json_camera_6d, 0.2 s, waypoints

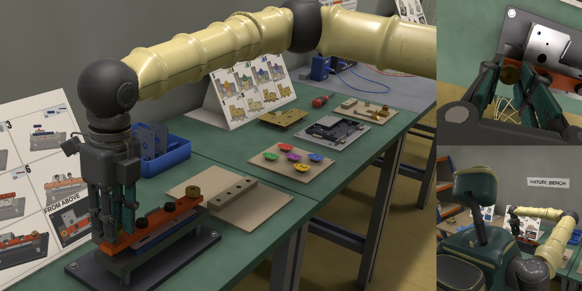R -171 127 800, -6 91 41, 60 -30 74, 26. Camera 594, 5 -91 -42
{"arm": {"position": [-0.171, 0.127, 0.800], "rotation": [-0.798, -0.289, 0.529, 0.600, -0.298, 0.742], "gripper": 0.026}}

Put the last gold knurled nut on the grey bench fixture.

{"arm": {"position": [-0.173, 0.132, 0.798], "rotation": [-0.800, -0.285, 0.528, 0.598, -0.302, 0.743], "gripper": 0.000}}
